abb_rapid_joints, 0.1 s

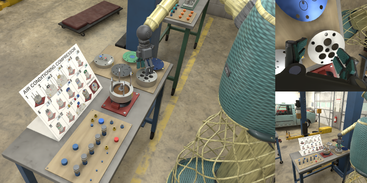R joints 111 74 35 121 90 54 -172, 501 -401 68, -10 19 -98, -52 83 21, 91. Torso joints 831. Camera 570 760 991, -2 -72 -69, -100 -3 7
MoveAbsJ [111.1,74.2,34.7,120.9,90.1,54.3,-172.2], vmax, fine, tool0;
g_MoveTo 90.5;
Set_torso [830.5];

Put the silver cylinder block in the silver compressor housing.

MoveAbsJ [111.6,74.3,34.7,121.7,88.9,54.5,-169.9], vmax, fine, tool0;
